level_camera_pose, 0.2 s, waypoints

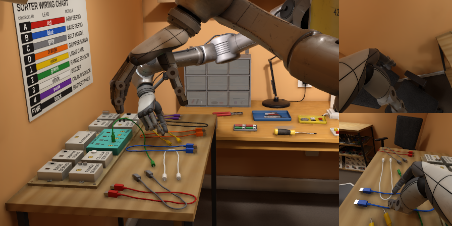R -41 478 1399, 47 87 -18, -35 0 -94, 7, tips 16 33 134, 17 65 135, 7 47 80, -11 43 71. L -43 207 779, 0 100 0, 98 0 21, 104, tips 9 10 133, 25 -112 135, 6 -113 135, -11 -113 131. Base. Camera 545, -1 28 96, 100 4 0
R490620600547587482465500406007t500500500i500500500m500500500r500500500 L489552445500600500598500521104t500500500i500500500m500500500r500500500 B500500500

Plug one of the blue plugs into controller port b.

R494622601563576484476500403008t500499500i499504500m500500498
